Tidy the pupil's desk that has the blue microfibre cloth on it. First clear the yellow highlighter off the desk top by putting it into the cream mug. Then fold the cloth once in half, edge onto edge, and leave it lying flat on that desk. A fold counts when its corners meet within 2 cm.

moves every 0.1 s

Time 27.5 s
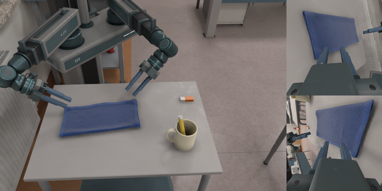C543 R425681431582557505443582491030e381644452 L485682449432559456431428509030e516644499

R501475501493504487500 L498474516499503515500
R501482501494503491500 L499480509499503511500
R500488501496502495500 L500487504499502507500
R500494501498501498500 L500493502
R500497501499501499500 L500497501500501501500
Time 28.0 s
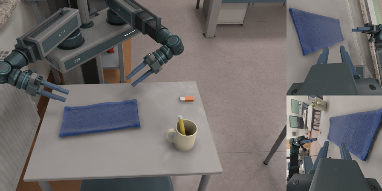C543 R425673431589545497455588486030e378644457 L485673454422545458445417512030e521644502

hold
hold
hold
hold
hold
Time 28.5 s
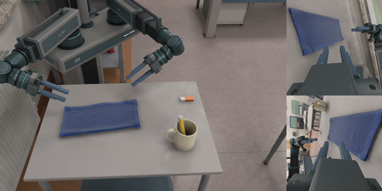C543 R425673431589545496455588486030e378644457 L485673454421545458446417513030e521644502

hold
hold
hold
hold
hold
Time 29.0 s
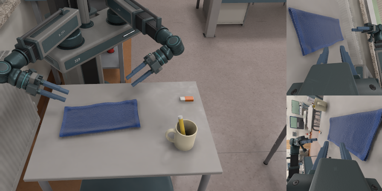C543 R425673431589545496455588486030e378644457 L485673454421545458446417513030e521644502

done
